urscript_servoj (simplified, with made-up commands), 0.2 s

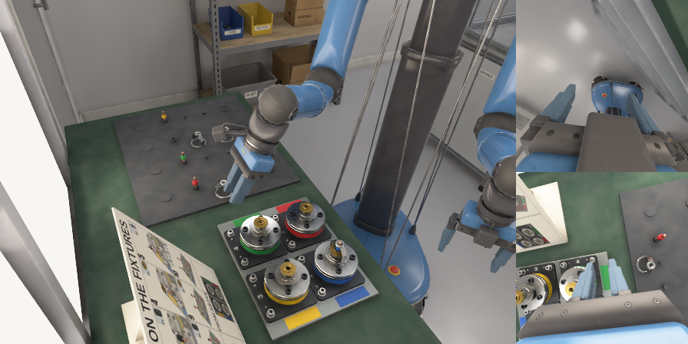R joints -3 23 93 -16 -96 -145, 633 -247 113, 34 -25 -91, -59 -81 0, 26. L joints 4 9 105 0 -114 -4, 477 241 46, 0 0 -100, 0 -100 0, 94. Torso joints 725. Base. Camera 1133 81 704, -66 -36 -66, -49 87 2
right: servoj([-0.0510, 0.4003, 1.6261, -0.2743, -1.6748, -2.5340])
right: rq_move(183)
left: servoj([0.0627, 0.1526, 1.8319, 0.0006, -1.9850, -0.0625])
left: rq_move(0)
set_torso([0.725])
set_base([0.000, 0.000, 0.0000])

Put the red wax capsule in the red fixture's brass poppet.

right: servoj([0.0791, 0.3459, 1.6837, -0.2209, -1.6460, -2.6646])
set_base([0.000, 0.000, 0.0001])
